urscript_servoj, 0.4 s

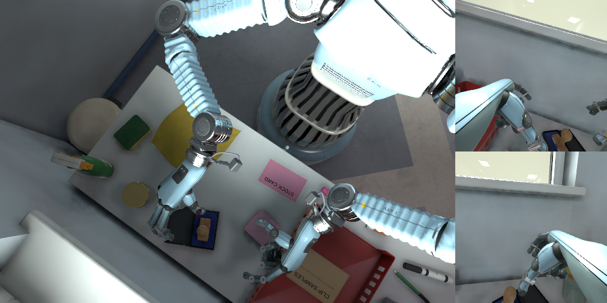R joints 48 61 -36 120 15 -60 103, 659 -138 888, 34 54 -77, 93 -32 19, 80, tips 16 41 128, 26 137 127, 7 138 127, -9 63 72, -21 60 63. L joints 124 55 -135 126 -3 -59 -159, 614 42 882, 28 -77 -57, -94 -34 1, 71, tips 16 -25 127, 16 -155 128, 7 -69 82, -9 -63 72, -21 -60 63. Torso joints 255. Camera 550 -78 1672, -12 -9 -99, -57 82 -1
servoj([0.8440, 1.0655, -0.6305, 2.0925, 0.2648, -1.0421, 1.8057]) # right
rq_move(66) # right
set_thumb([0.016, 0.041, 0.128]) # right
set_index([0.026, 0.137, 0.127]) # right
set_middle([0.007, 0.138, 0.127]) # right
set_ring([-0.009, 0.063, 0.072]) # right
set_little([-0.021, 0.060, 0.063]) # right
servoj([2.1674, 0.9568, -2.3600, 2.2020, -0.0603, -1.0280, -2.7781]) # left
rq_move(88) # left
set_thumb([0.016, -0.025, 0.127]) # left
set_index([0.016, -0.155, 0.128]) # left
set_middle([0.007, -0.069, 0.082]) # left
set_ring([-0.009, -0.063, 0.072]) # left
set_little([-0.021, -0.060, 0.063]) # left
set_torso([0.255])

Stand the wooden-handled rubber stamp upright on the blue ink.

servoj([0.9238, 1.1925, -0.5590, 2.0373, 0.5037, -0.9832, 1.7034]) # right
rq_move(65) # right
set_little([-0.020, 0.061, 0.063]) # right
servoj([2.1682, 0.9569, -2.3603, 2.2025, -0.0589, -1.0280, -2.7787]) # left
set_thumb([0.016, -0.023, 0.126]) # left
set_index([0.016, -0.154, 0.128]) # left
set_ring([-0.009, -0.063, 0.071]) # left
set_little([-0.020, -0.060, 0.063]) # left
